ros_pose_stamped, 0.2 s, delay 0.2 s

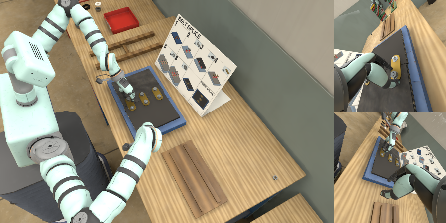R 431 -267 999, 0 0 -100, 41 91 0, 17, tips 13 19 105, 13 60 105, 5 36 62. L 449 16 908, -1 1 -100, -50 87 1, 19, tips 13 -17 104, 13 -61 105, 5 -36 62. Base. Camera 290 -717 1887, 25 50 -83, 90 -44 0
right_pose: {position: {x: 0.4312, y: -0.2665, z: 0.9992}, orientation: {x: 0.212, y: 0.977, z: 0.002, w: 0.000}}
right_gripper: {position: 0.0167}
right_thumb: {thumb_x: 0.0126, thumb_y: 0.0189, thumb_z: 0.1049}
right_index: {index_x: 0.0132, index_y: 0.0598, index_z: 0.1055}
right_middle: {middle_x: 0.0053, middle_y: 0.0364, middle_z: 0.0624}
left_pose: {position: {x: 0.4486, y: 0.0158, z: 0.9084}, orientation: {x: 0.259, y: -0.966, z: -0.004, w: 0.002}}
left_gripper: {position: 0.0186}
left_thumb: {thumb_x: 0.0127, thumb_y: -0.0175, thumb_z: 0.1044}
left_index: {index_x: 0.0126, index_y: -0.0610, index_z: 0.1052}
left_middle: {middle_x: 0.0055, middle_y: -0.0364, middle_z: 0.0622}
base: {forward: 0.0000, left: 0.0000, turn_left: 0.000}

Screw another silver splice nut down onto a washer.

right_pose: {position: {x: 0.4317, y: -0.2658, z: 0.9995}, orientation: {x: 0.212, y: 0.977, z: 0.001, w: 0.001}}
right_gripper: {position: 0.0169}
right_thumb: {thumb_x: 0.0126, thumb_y: 0.0190, thumb_z: 0.1049}
right_index: {index_x: 0.0132, index_y: 0.0597, index_z: 0.1055}
right_middle: {middle_x: 0.0054, middle_y: 0.0366, middle_z: 0.0620}
left_pose: {position: {x: 0.4494, y: 0.0159, z: 0.9090}, orientation: {x: 0.603, y: -0.798, z: 0.001, w: -0.001}}
left_gripper: {position: 0.0191}
left_thumb: {thumb_x: 0.0125, thumb_y: -0.0174, thumb_z: 0.1044}
left_index: {index_x: 0.0125, index_y: -0.0618, index_z: 0.1050}
left_middle: {middle_x: 0.0054, middle_y: -0.0367, middle_z: 0.0616}
base: {forward: 0.0001, left: 0.0001, turn_left: 0.000}
